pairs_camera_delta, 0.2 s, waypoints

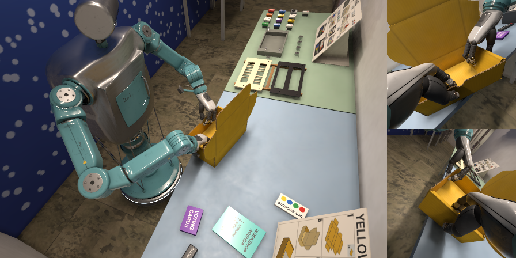R 27 101 936, 12 65 75, 64 -63 44, 35, tips 16 34 123, 21 83 125, 4 84 125. L 55 -32 1027, -10 83 54, -79 -40 47, 0, tips 15 -39 124, 24 -51 124, 4 -52 125. Base. Camera 1590, -11 -65 -75

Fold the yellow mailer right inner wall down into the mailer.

R: position x=+2 y=+0 z=+3 grip=-3 thumb thumb_x=+0 thumb_y=+1 thumb_z=+0 index index_x=+0 index_y=-4 index_z=+0 middle middle_x=+0 middle_y=-1 middle_z=+0 | L: position x=+0 y=+4 z=+4 rotation rx=+0.0 ry=+0.1 rz=-0.7 thumb thumb_x=+3 thumb_y=-31 thumb_z=-15 index index_x=-4 index_y=+12 index_z=-6 middle middle_x=+2 middle_y=+18 middle_z=-11 | base forward=+0 left=+0 turn_left=+0.0
